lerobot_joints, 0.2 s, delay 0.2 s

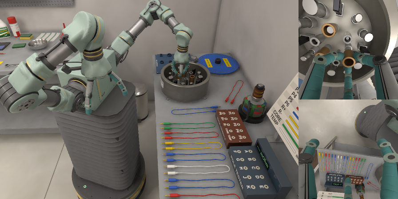R joints 166 51 -118 98 -112 162 66, 290 -318 1233, 0 0 -100, 0 100 0, 142, tips 0 -82 147, 71 41 147, -71 41 147. L joints -36 134 37 110 -83 88 -58, 427 305 974, -4 -2 -100, 29 -96 0, 24, tips 0 21 144, 17 -9 144, -17 -10 144. Torso joints 254. Base. Camera 667 -841 1707, -28 73 -63, 94 34 -2
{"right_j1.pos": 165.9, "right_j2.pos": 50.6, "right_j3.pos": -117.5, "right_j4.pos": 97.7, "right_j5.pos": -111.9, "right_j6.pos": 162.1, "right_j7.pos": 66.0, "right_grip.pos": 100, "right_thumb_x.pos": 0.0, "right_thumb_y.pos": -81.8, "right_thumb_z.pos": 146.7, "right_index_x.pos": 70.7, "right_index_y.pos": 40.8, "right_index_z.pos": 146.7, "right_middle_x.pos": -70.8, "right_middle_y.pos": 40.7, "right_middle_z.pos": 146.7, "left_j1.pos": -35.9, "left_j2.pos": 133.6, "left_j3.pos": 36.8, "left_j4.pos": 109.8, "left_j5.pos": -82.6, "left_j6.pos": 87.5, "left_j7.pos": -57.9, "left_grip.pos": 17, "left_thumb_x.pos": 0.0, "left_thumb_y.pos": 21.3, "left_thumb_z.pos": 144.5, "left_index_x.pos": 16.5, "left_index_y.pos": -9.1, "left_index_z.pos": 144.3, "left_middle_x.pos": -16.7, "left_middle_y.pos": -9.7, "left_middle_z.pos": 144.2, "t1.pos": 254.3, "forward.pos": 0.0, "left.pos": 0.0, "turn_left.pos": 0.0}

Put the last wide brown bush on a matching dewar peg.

{"right_j1.pos": 165.9, "right_j2.pos": 50.6, "right_j3.pos": -117.5, "right_j4.pos": 97.8, "right_j5.pos": -111.9, "right_j6.pos": 162.1, "right_j7.pos": 66.0, "right_grip.pos": 100, "right_thumb_x.pos": 0.0, "right_thumb_y.pos": -81.8, "right_thumb_z.pos": 146.7, "right_index_x.pos": 70.7, "right_index_y.pos": 40.7, "right_index_z.pos": 146.8, "right_middle_x.pos": -70.7, "right_middle_y.pos": 40.7, "right_middle_z.pos": 146.8, "left_j1.pos": -36.9, "left_j2.pos": 133.3, "left_j3.pos": 36.5, "left_j4.pos": 110.5, "left_j5.pos": -83.1, "left_j6.pos": 86.1, "left_j7.pos": -56.8, "left_grip.pos": 6, "left_thumb_x.pos": 0.0, "left_thumb_y.pos": 6.7, "left_thumb_z.pos": 137.5, "left_index_x.pos": -0.8, "left_index_y.pos": 1.5, "left_index_z.pos": 134.3, "left_middle_x.pos": 0.7, "left_middle_y.pos": 0.9, "left_middle_z.pos": 134.3, "t1.pos": 254.4, "forward.pos": 0.0, "left.pos": 0.0, "turn_left.pos": 0.0}
